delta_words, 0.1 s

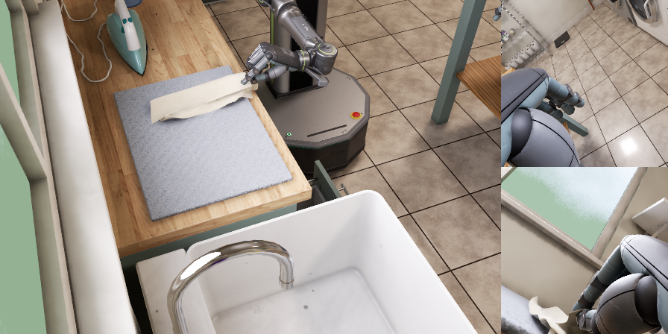R -41 960 1220, -84 45 -30, -43 -89 -13, 0, tips 10 50 147, 20 58 148, 8 53 75, -12 51 67, -26 50 61. L 706 873 1315, 0 100 0, -34 0 94, 114, tips 18 13 147, 25 -124 148, 5 -124 149, -15 -125 145, -33 -123 122. Camera 1879, -2 73 68, 100 3 0

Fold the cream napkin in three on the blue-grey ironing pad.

R right 6 down 5 near 10 tipaway 2 ccw 1 open 1t509518494i504481491m500500500r500500501l501499500 L right 0
